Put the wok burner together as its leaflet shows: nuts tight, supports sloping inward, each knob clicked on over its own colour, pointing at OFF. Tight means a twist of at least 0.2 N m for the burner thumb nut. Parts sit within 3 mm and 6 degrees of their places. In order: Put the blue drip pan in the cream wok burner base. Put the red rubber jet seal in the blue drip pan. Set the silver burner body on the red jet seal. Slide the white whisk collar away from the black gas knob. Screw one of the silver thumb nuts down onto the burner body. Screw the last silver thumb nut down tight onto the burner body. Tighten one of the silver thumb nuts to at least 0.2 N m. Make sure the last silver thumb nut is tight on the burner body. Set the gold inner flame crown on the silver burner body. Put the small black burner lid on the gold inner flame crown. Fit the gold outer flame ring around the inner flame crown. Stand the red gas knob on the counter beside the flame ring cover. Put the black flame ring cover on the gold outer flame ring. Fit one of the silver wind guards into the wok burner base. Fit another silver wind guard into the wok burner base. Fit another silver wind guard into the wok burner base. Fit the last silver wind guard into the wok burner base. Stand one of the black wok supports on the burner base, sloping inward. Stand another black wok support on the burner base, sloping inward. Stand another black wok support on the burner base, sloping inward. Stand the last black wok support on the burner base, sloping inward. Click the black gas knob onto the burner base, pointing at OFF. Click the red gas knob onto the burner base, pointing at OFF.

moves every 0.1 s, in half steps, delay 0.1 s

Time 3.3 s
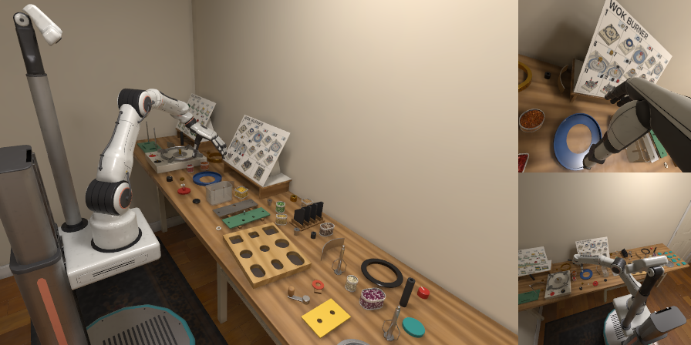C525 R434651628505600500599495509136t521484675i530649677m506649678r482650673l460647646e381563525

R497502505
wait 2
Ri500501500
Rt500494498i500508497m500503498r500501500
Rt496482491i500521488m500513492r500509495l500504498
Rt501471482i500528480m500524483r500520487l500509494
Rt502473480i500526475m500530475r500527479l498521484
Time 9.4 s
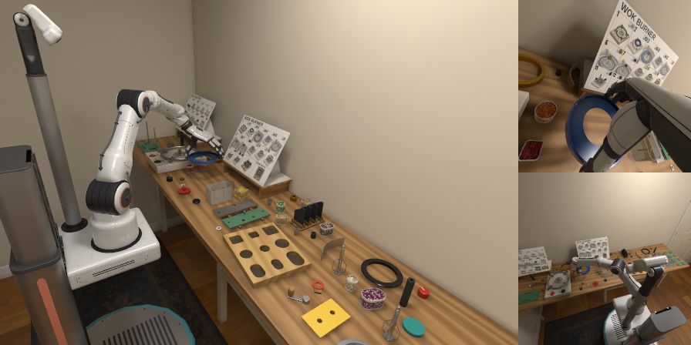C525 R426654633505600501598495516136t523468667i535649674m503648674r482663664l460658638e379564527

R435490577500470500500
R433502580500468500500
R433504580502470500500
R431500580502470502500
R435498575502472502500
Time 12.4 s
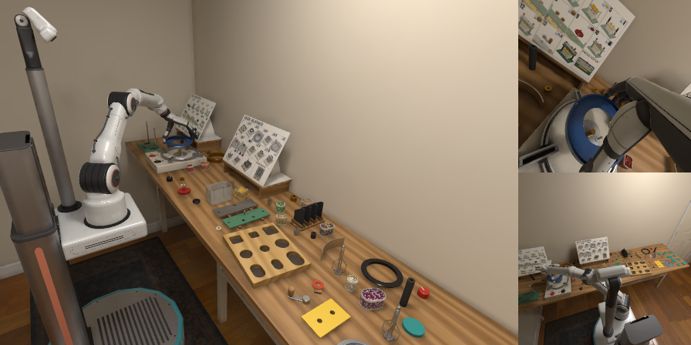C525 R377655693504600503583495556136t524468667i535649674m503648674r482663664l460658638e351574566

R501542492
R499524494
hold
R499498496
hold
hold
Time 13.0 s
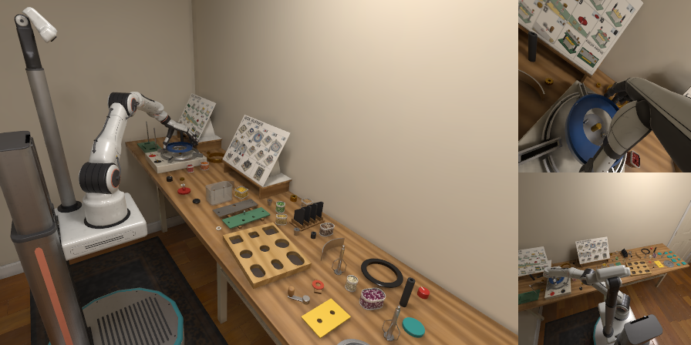C525 R377663692504600503583495556136t524468667i535649674m503648674r482663664l460658638e351575566

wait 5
R501498494
hold
R501498494
hold
hold
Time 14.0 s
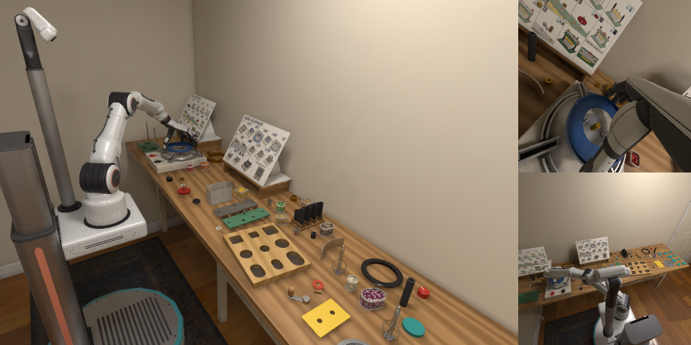C525 R378663691504600503583495556136t524468667i535649674m503648674r482663664l460658638e351574566

hold
R499500496
R502506498
R502510498498500502500
R502512498
R499510496
R499508496
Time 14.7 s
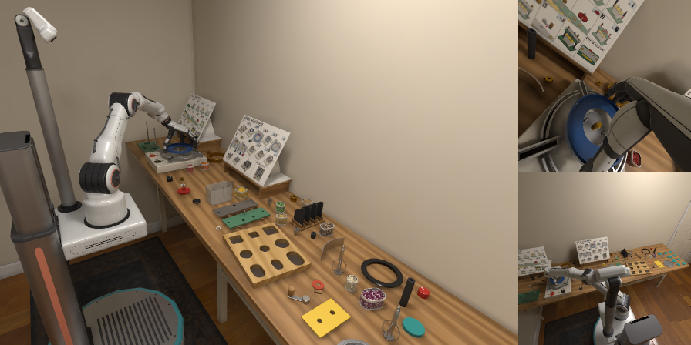C525 R378665691503600502583497556136t524468667i535649674m503648674r482663664l460658638e352575567

R499508496
R499510496
R499512496
R500512498
R500512498
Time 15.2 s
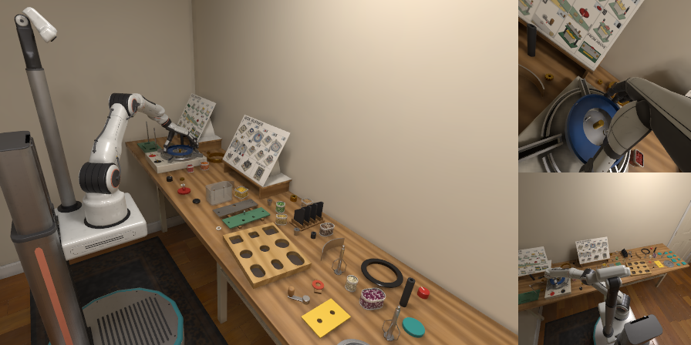C525 R378668691503600502583496556136t524468667i535649674m503648674r482663664l460658638e352576567

R499510496
R499512496
R497512496
R497510496
R499508496
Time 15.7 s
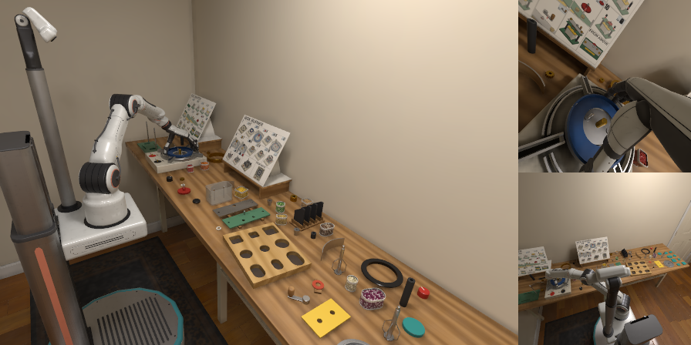C525 R378672691503600502583496556136t524468667i535649674m503648674r482663664l460658638e352577568

R500510498
R500510498
R499508496
hold
hold
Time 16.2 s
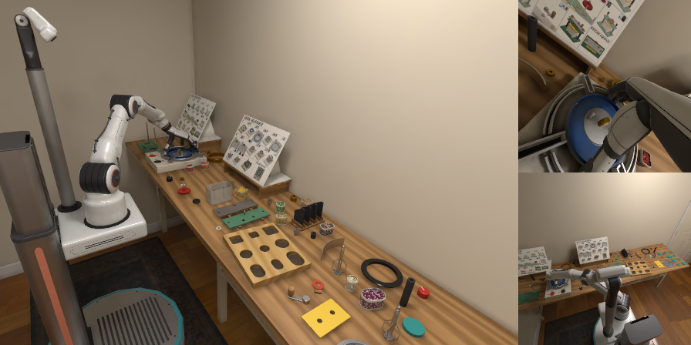C525 R378674691503600502583496556136t524468667i535649674m503648674r482663664l460658638e352577568

R499504494i500490503m500489501
Rt499502500i500495501m500495500l500501500
R497504494t500499500i500500499m499500500
R497504494t500499499i500501499m500501499r500501499l500501499
R497502494t499498498i500501499m500501499r500502498l500502498
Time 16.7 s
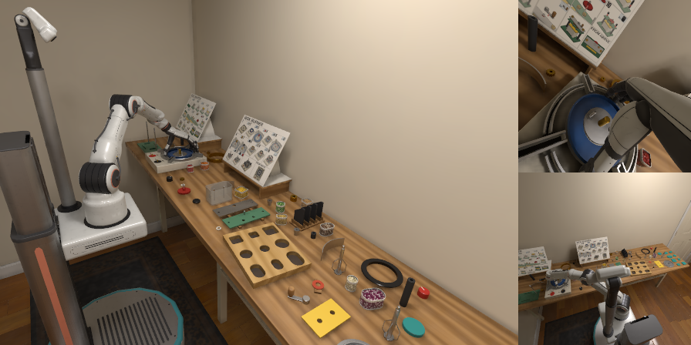C525 R377674691504600503582495556136t524467666i536650673m503650673r482663664l460658638e351577568

R497500494t502498498i500501499m500501499r500503498l500503498
R497496494t500496497i500503498m500502498r500505497l500504497
R497488494t495493495i497513492m501514492r500507494l500506495
R497470496t495493495i496517490m502517491r500505496
R497452496t497492494i496511494m502512494r500501499
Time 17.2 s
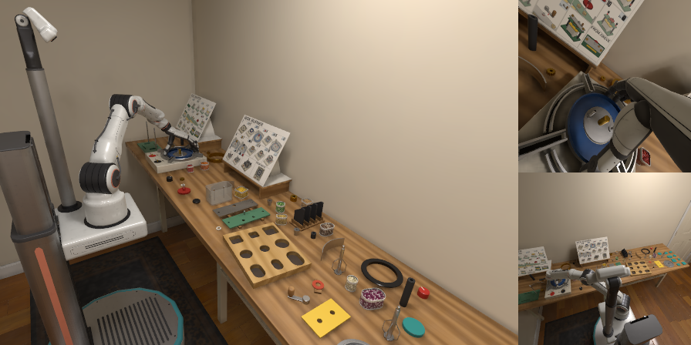C525 R377673690503600502583496556136t523467665i535657669m503657669r482669660l460664633e351577568

R497444496t501499499i497503499m502504499
R500452498t502503502
R500472498i499500501
hold
Rt500501501
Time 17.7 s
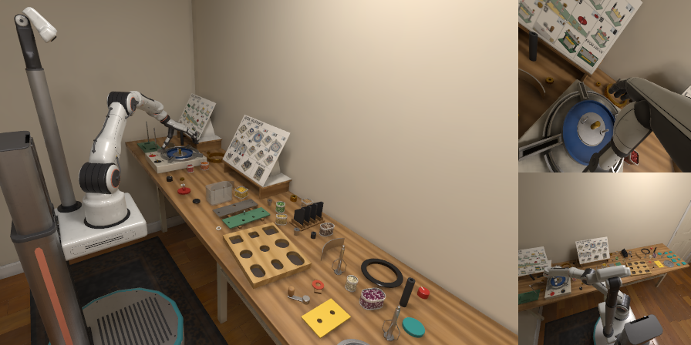C525 R377662690503600502583496556136t521463662i530668663m506669664r482670659l460666631e351574565

hold
R501496496
R506478489
R514462477500502500500
R533470449500506500500
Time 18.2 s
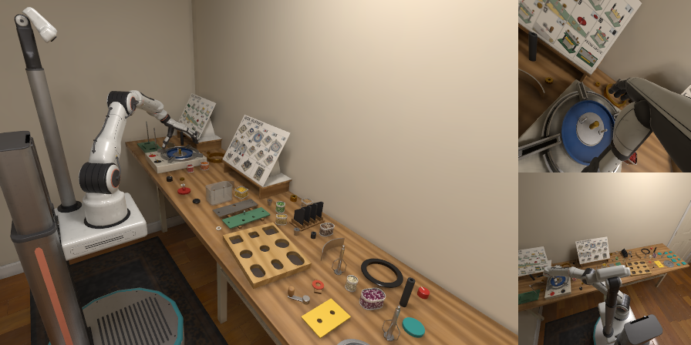C525 R377660690503600502583496556136t521464663i530669664m506669664r482670659l460666631e351573564

R551490423500508500500
R561502411500508500500
R560502409500508500500
R560502409498510500500
R562500409498510500500
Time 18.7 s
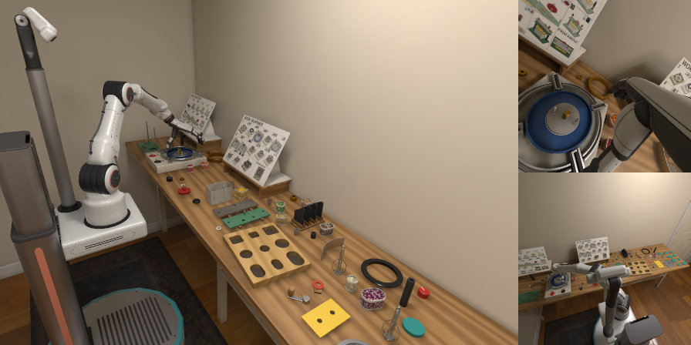C525 R390656671503600503586496551136t521464663i530669664m506669664r482670659l460666631e356560550

R563498411498508500500
R560498409498508500500
R560500409498510500500
R560502409498510498500
R563502411498510498500
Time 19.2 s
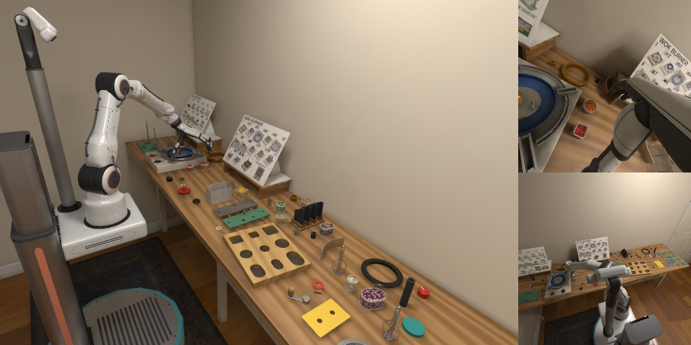C525 R407656647502600503590497544136t521464663i530669664m506669664r482670659l460666631e359550534

R562502409498510498500
R559500410498508500500
R559500410498508500500
R559498410498510498500
R557500412498510498500
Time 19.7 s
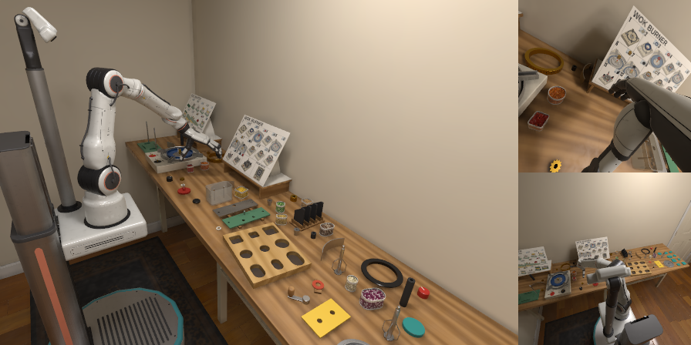C525 R424656622502600502593497537136t521464663i530669664m506669664r482670659l460666631e360545519

R557500412498510498500
R559502412498510498500
R562504415500510498500
R562512415498510500500
R559512414498508500500
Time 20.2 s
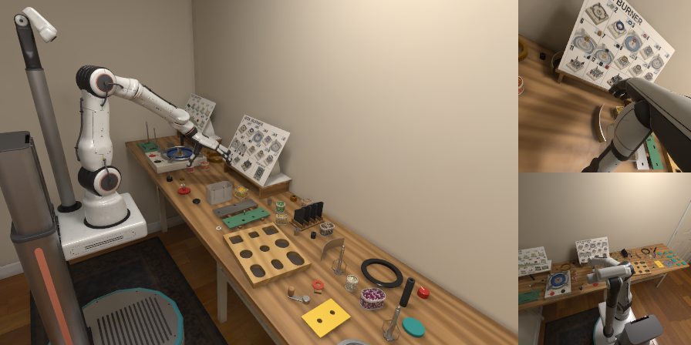C525 R440655599503600501596497528136t521464663i530669664m506669664r482670659l460666631e358543508

R559512410500508498500
R559510410500510498500
R559508412498510498500
R557508414498510498500
R557506414498510498500
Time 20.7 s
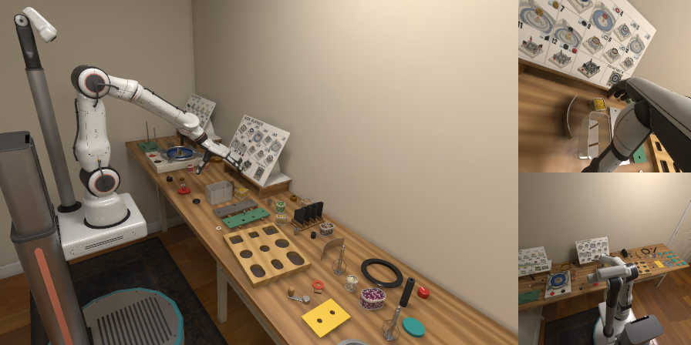C525 R456655575502600501598498521136t521464663i530669664m506669664r482670659l460666631e357542502

R559508414498510498500
R561510413500508498500
R563510411500508498500
R565508411497510496500
R562510409497510496500
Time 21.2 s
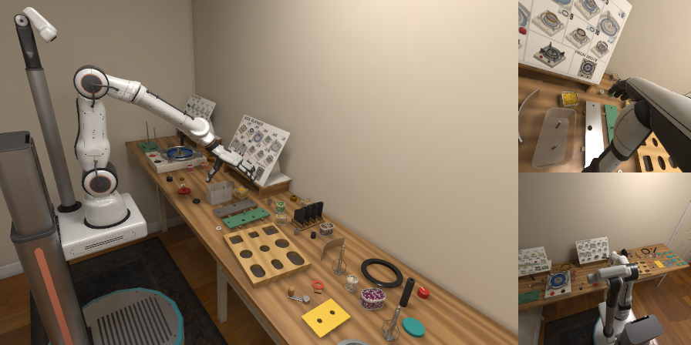C525 R473654552502600502599498513136t521464663i530669664m506669664r482670659l460666631e359543501

R557512412498510498500
R559508412498510498500
R561508411498510498500
R561508411498510498500
R559510412498508498500
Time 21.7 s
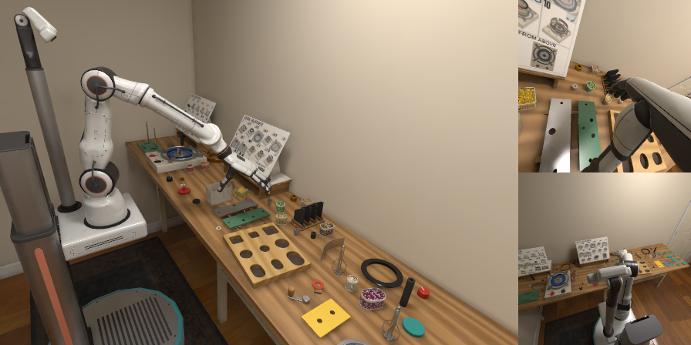C525 R490654527502600501600498504136t521464663i530669664m506669664r482670659l460666631e367544501

R561510411500508498500
R561512413500510498500
R559512412498510498500
R557512412497510496500
R559510410497510496500
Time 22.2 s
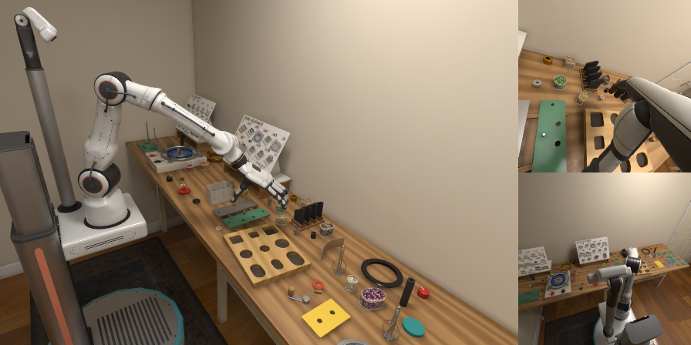C525 R506654504501600501600499496136t521464663i530669664m506669664r482670659l460666631e379547498

R560510407498510498500
R559510410498508498500
R559510410498508498500
R559512412499510496500
R560514416499510496500
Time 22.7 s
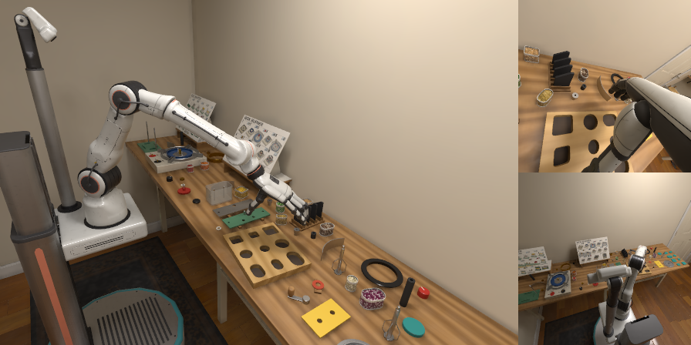C525 R523654479501600500599499488136t521464663i530669664m506669664r482670659l460666631e394553491

R559514414498508498500
R560514416498508498500
R558514416497510496500
R560512416497510496500
R560508416499510496500
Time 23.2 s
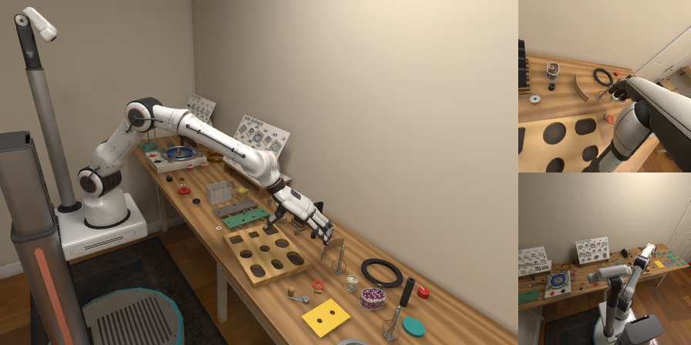C525 R539655455501600500598499480136t521464663i530669664m506669664r482670659l460666631e409565482

R558498418499508496500
R551498425497508496500
R547500434497508496500
R541498446497506496500
R536498455497504496500
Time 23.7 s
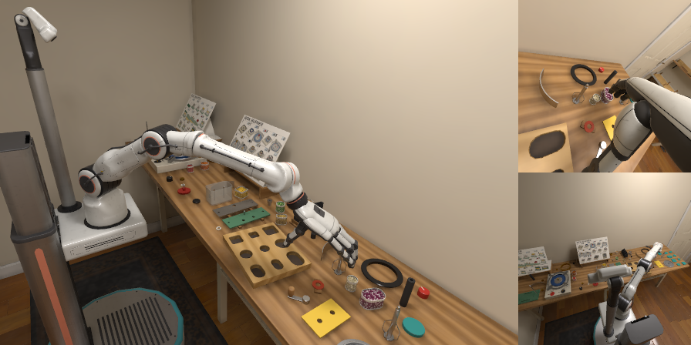C525 R554656433501600500596499472136t521464663i530669664m506669664r482670659l460666631e423585472

R523498469500504498500
R508500488500502498500
hold
hold
hold
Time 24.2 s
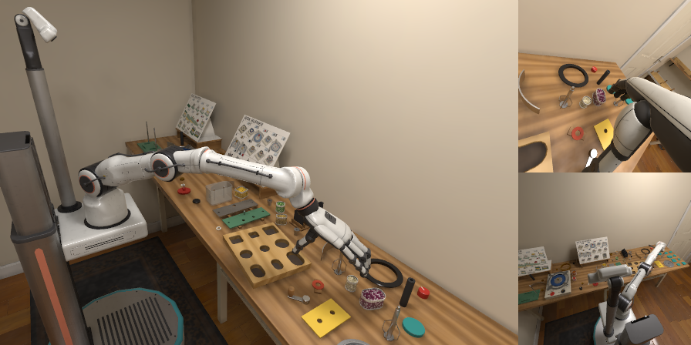C525 R560656426502600500595498470136t521464663i530669664m506669664r482670659l460666631e429599468

hold
hold
R495500505
hold
hold
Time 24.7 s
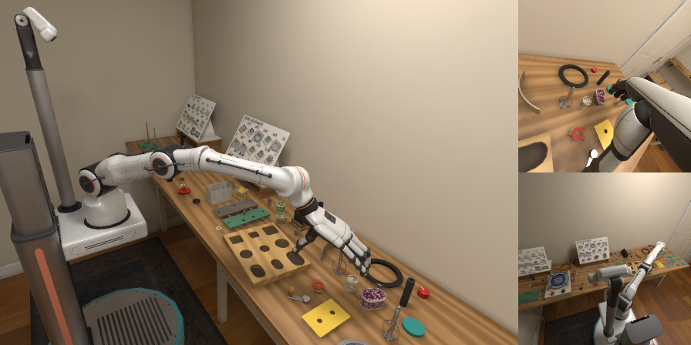C525 R560656426502600499595498470136t521464663i530669664m506669664r482670659l460666631e428598468

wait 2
Rt500501500i499499501m500496501
Rt500506504i497494505m499468504r500482506l500496504
Rt502512508i494486510m500418484r500429500l501464519
Rt497517510i493486509m503408452r502397462l507410507
Rt501515508i495486507m504439446r503420435l510400462
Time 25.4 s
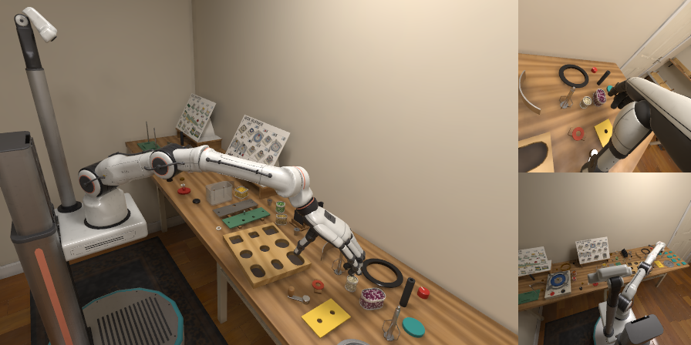C525 R560656426502600499595498470136t522473669i525659671m505602657r482615663l461639648e428598468

Rt505508504r503466446l507439436
Rt501503502r501494478l502485454
Rt498501500m500498492r501499495l501500482
Rt497503501i500499501r501500494l501500494
Rt499508502i500494502
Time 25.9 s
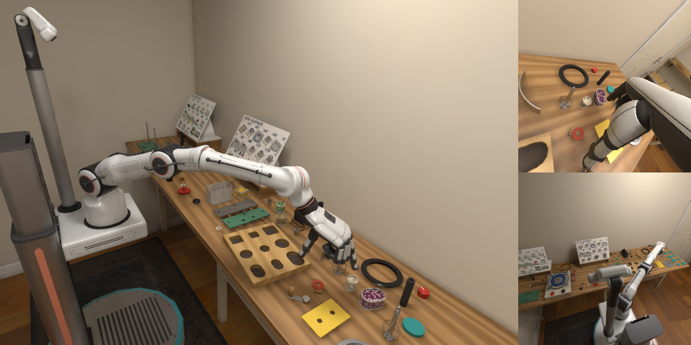C525 R560656426502600499595498470100t522484675i521649676m509562608r486557599l470556587e428598468

Rt500512502i500488502r500500496
Rt500513501i500488501
Ri500489499
Ri500490500
Ri500489500
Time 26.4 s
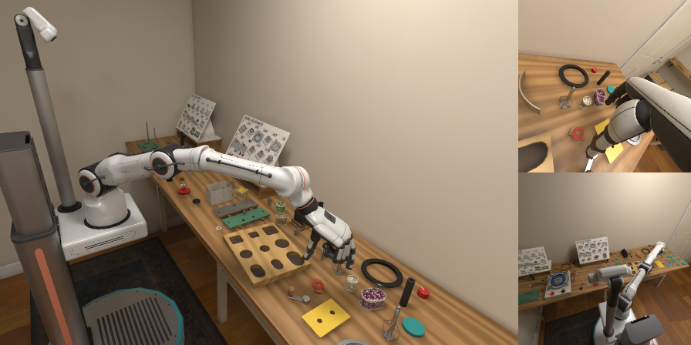C525 R560656426502600499595498470073t521502679i521630678m509562606r486557594l470556584e428598468

Rt500502498i500488500
Rt500508499i500489500
Rt500510499i500489493
Rt500511500i500488486
Rt500511500i502488480
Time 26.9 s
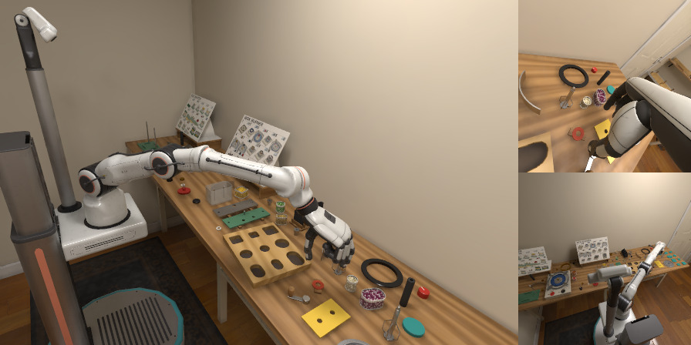C525 R560656426502600499595498470054t521510676i522610674m509562606r486557594l470556584e428598468

Rt500511495i501496491
Rt500511488i501497494
Rt500510484i500499497
hold
Rt501504490
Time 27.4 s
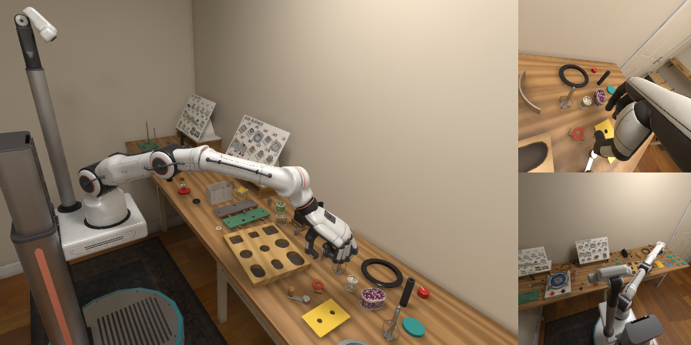C525 R560656426502600499595498470031t522529662i523600657m509562606r486557594l470556584e428598468

Rt500502498i500499499
Rt500502503i501496499m500500498r500500498l500500499
Rt501501498i500500501m500500499r500500499l501500500
Rt501502498i500499500
Rt501500496i500502501m500500501r500500501l500500501
Rt500500498i500501500
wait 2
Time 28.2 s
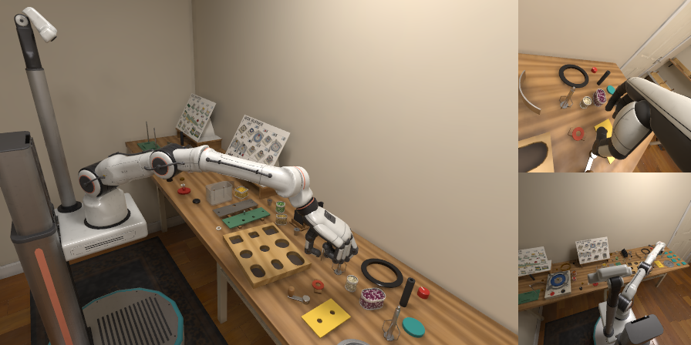C525 R560656426502600499595498470027t523533655i524600656m509562605r486557594l470556585e428598468

R495520505
R495542507
R496562509
R493572507
R491574508
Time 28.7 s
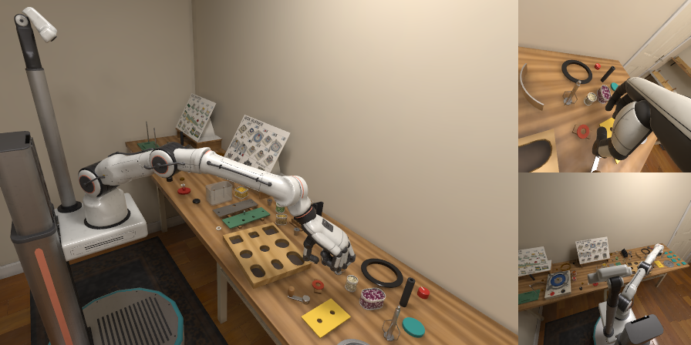C525 R559666428502600499595498470027t523533654i524600656m509562605r486557594l469556585e428597469

R493566505
R495550505
R495536505
R496518503
hold
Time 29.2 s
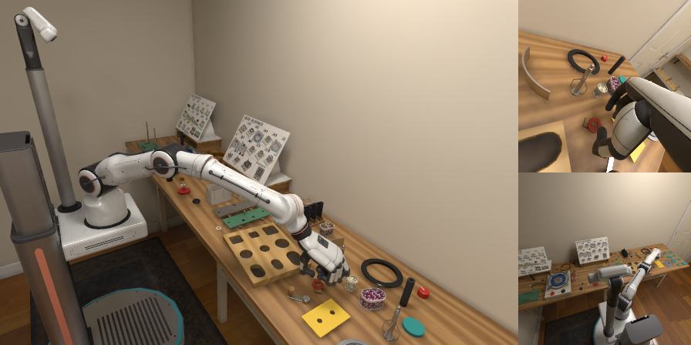C525 R558681429502600499595498470027t523533654i524600656m509562605r486557594l469556585e429597469

hold
R496498501
hold
hold
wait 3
R493520505
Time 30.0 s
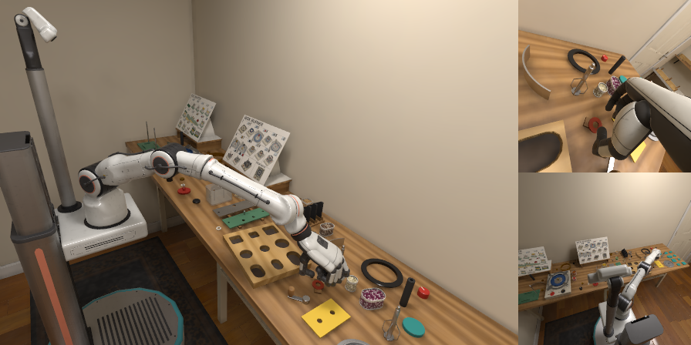C525 R558681429502600499595498470027t523533654i524600656m509562605r486557594l469556585e429597469

R492538510
R493542507
R494532503
R494518501
hold
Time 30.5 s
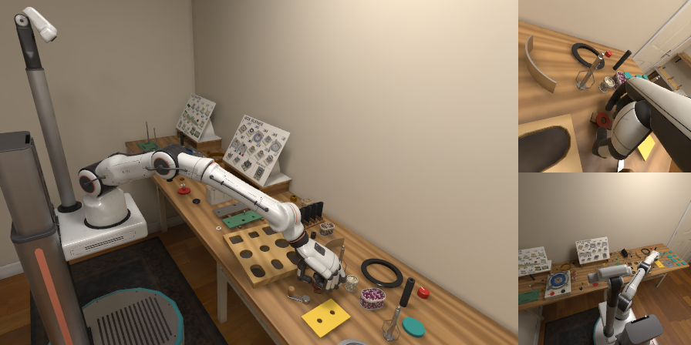C525 R557689431502600499595498470027t523533654i524600656m509562605r486557594l469556585e429598469

hold
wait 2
Rt501507500i500495500
hold
Ri501495500
Ri500495500
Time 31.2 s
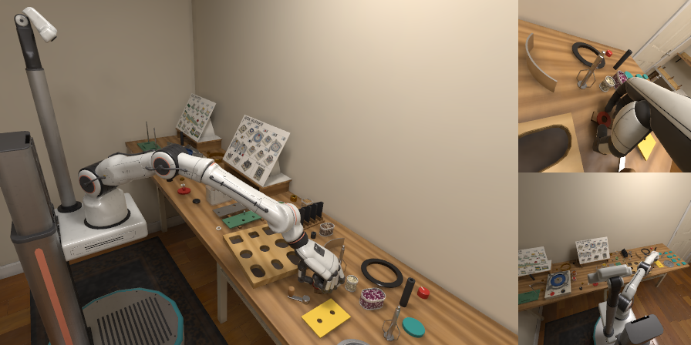C525 R557689431502600499595498470019t524539655i524596656m509562605r486557594l469556585e429598469

Rt500501500i500495500
Rt500497500i500499500
Rt500500499i500498499m500500498r500500498l501500498
Rt500502499i500498498m500500495r500500496l501501496
Rt501504499i501495498r500500496
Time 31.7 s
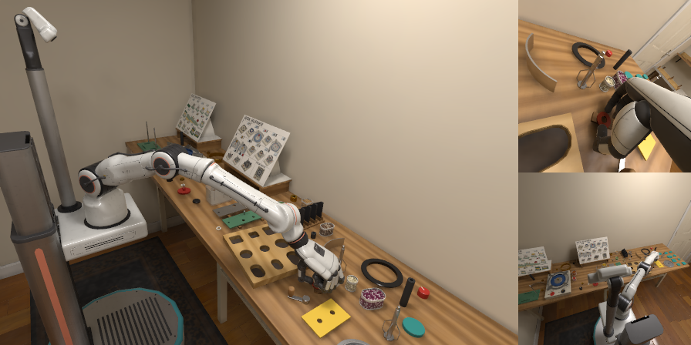C525 R557689431502600499595498470018t524538654i524593656m509562604r486557593l470556583e429598469

Rt501505499m500500495r500500496l501501496
Rt500504499m500500496r500500496l500501497
Rm500500496r500500496l500501497
Ri500497499m500500496r500501496l500501497
R498486500m500501497
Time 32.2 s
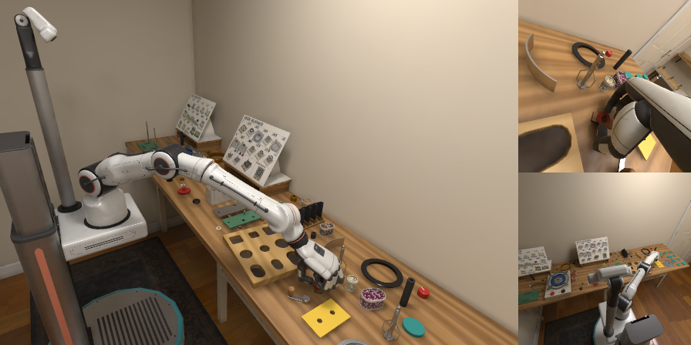C525 R557689431502600499595498470017t524539654i524592656m509562595r486557586l470558577e429598469

R498460500
R498428500m500501499r499502498l500500499
R496404503
R492396510
R483398519
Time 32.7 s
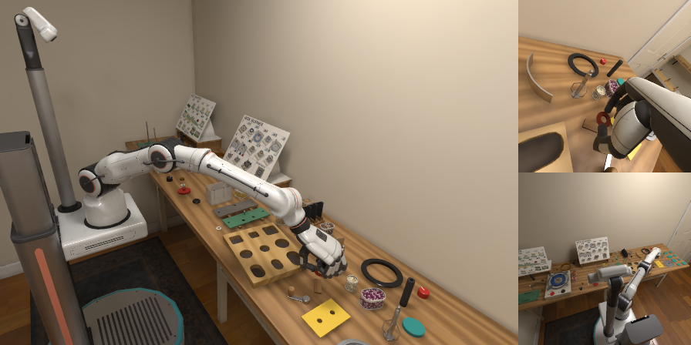C525 R557672431503600499595497470017t524539654i524592656m509563593r486560583l469558575e427593470

R470416538500496502500
R454444561500494502500
R443470578500492502500
R439488587500490500500
R435498589500490502500
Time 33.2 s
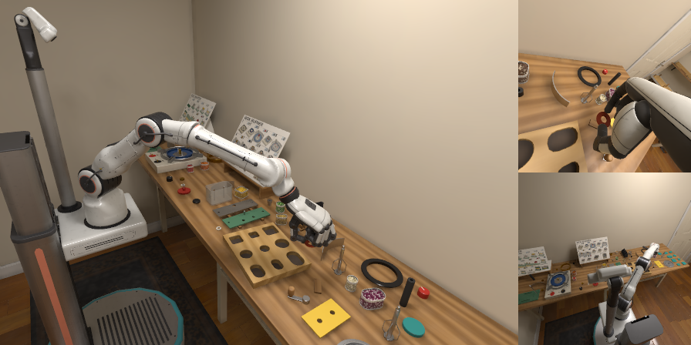C525 R547656445503600499597497474017t524539654i524592656m509563593r486560583l469558575e417574477

R437500589500492502500
R438500591500492502500
R436502593501490504500
R438504593503490504500
R438504593503490504500t501505499i501495499m500500498r500501498l501500499
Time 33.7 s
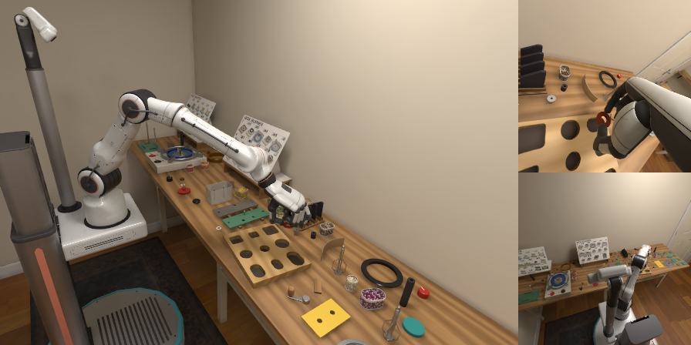C525 R530655470503600498598496483017t524539654i524592656m509563593r486560583l469558575e401558488

R436504593502490502500m500500497l501501498
R434510592500490502500
R435512589501492504500m500501498r500501498l500501498
R435514589503492504500
R435516587502490502500
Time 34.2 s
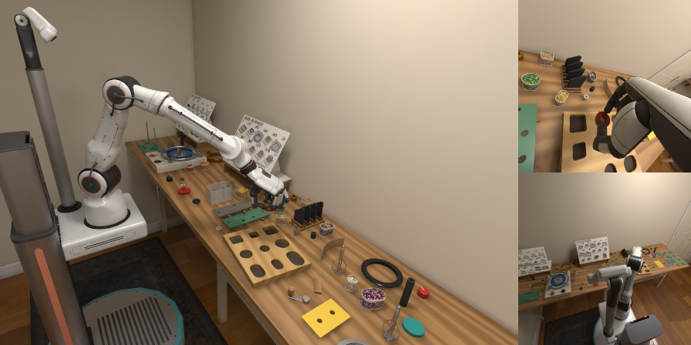C525 R513654494503600499599497490017t525539655i525592657m509564590r486561580l469559573e386549496

R436512591500490502500
R438508591501490504500
R438510591503490504500
R439510589502492502500
R439510589502490502500
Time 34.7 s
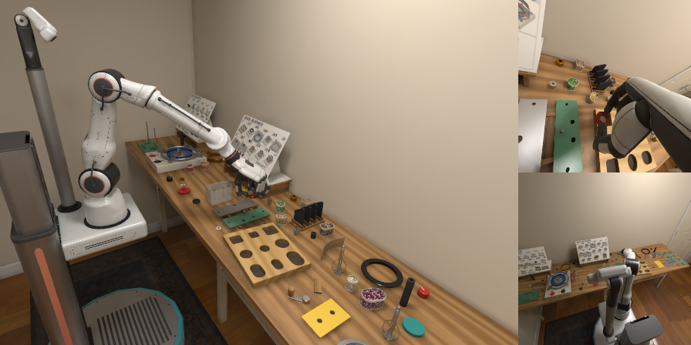C525 R496654518503600499600497499017t525539655i525592657m509564589r486561580l469560572e372545500

R441512588500490502500
R441514588500490502500
R441514588503490504500
R439512587503492504500
R437512587502492502500
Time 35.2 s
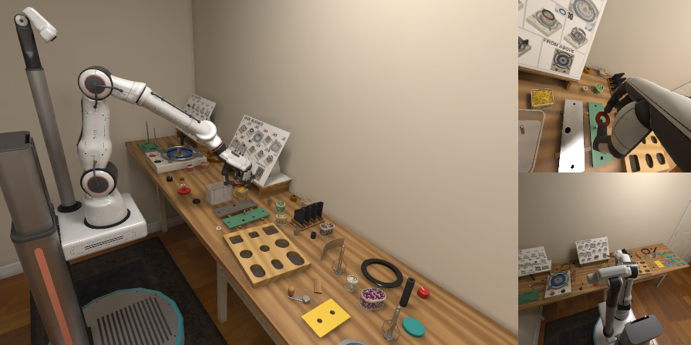C525 R481654542503600499600497508017t525539655i525592657m509564589r486561580l469560572e362543501

R435514589502490502500
R437514589502490502500
R435514589500490502500
R437514587501490504500
R439516589503490504500
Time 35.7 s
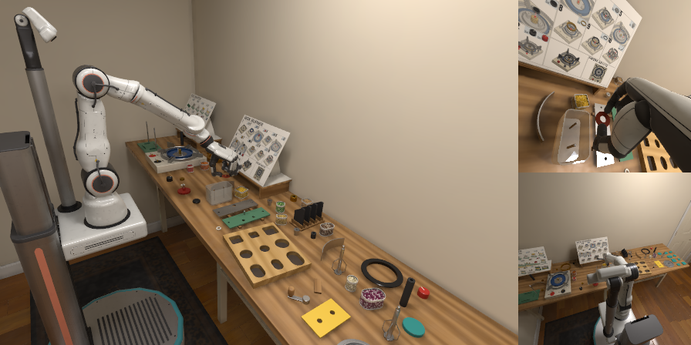C525 R463655566504600499599497516017t525539655i525592657m509564589r486561580l469560572e357543502

R441514590502490502500
R440512591502490502500
R438510593503490504500
R438510591501490504500
R439512589500490502500
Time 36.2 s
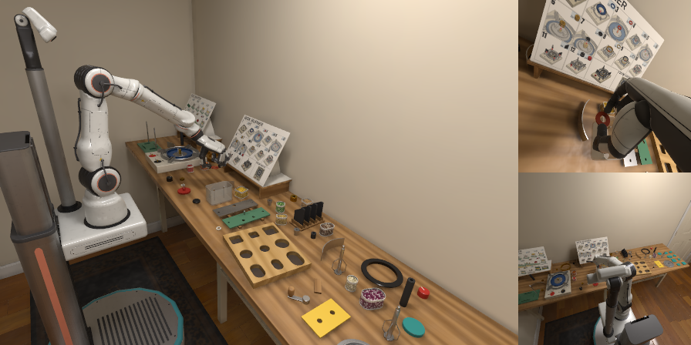C525 R447655591503600500597497524017t525539655i525592657m509564589r486561580l469560572e358543505

R437514589502490502500
R439514587502490502500
R437512589502490502500
R439512587502490502500
R438510585502490502500
